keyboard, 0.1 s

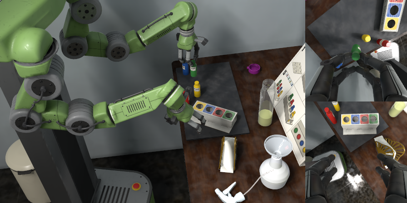R -3 1190 1090, 18 93 32, 87 0 -49, 100, tips 18 -58 146, 18 58 146, -18 58 147, -18 -58 147. L 28 1193 1453, 1 100 0, -49 0 -87, 13, tips 18 14 146, 18 -16 147, -18 -6 143, -18 5 143. Base. Camera 1358, -8 70 71, 99 11 0

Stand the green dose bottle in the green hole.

L> d13 r5 s17 x13
